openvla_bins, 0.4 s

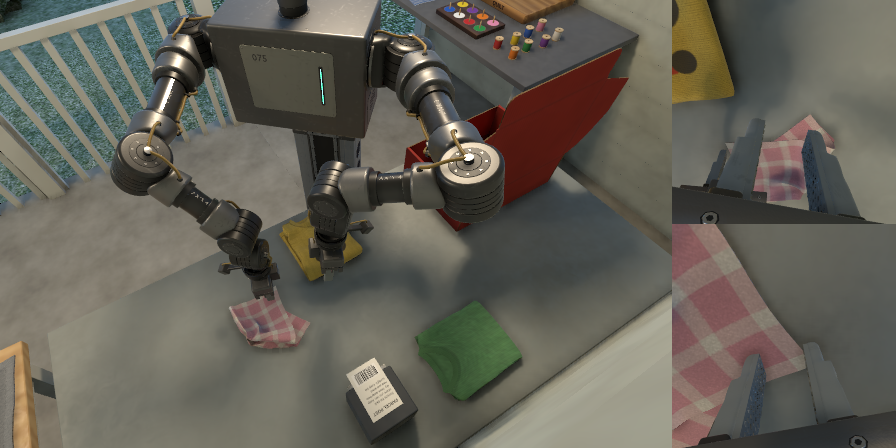R -183 182 1074, 8 56 82, -21 -80 56, 30. L -21 108 935, -7 62 78, 14 78 -61, 30. Base. Camera 1777, -5 -57 -82

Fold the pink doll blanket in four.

128 130 131 128 128 128 70 128 128 128 128 128 128 69 128 128 128
